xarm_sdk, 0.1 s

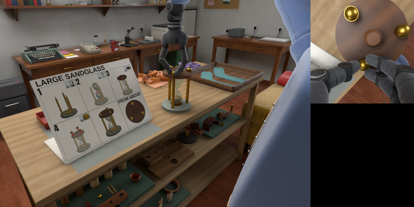R 613 -130 215, 0 0 -100, -83 -56 0, 9, tips 0 -16 175, 15 16 178, -15 15 177. Base. Camera 25 578 493, 63 -64 -44, -71 -70 -1
arm.set_servo_cartesian([613.2, -129.9, 215.5, -179.9, -0.1, -55.7])
arm.set_gripper_position(48)
arm.move_thumb(0.0, -15.7, 175.2)
arm.move_index(15.2, 15.5, 177.6)
arm.move_middle(-15.2, 15.3, 177.2)
base.move(0.0, 0.0, 0.0)

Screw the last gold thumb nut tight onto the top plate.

arm.set_servo_cartesian([613.3, -130.1, 214.1, -179.9, 0.0, -74.3])
arm.set_gripper_position(0)
arm.move_thumb(0.0, -1.8, 169.2)
arm.move_index(15.2, 1.8, 171.7)
arm.move_middle(-15.2, 3.6, 172.3)
base.move(0.0, 0.1, 0.0)
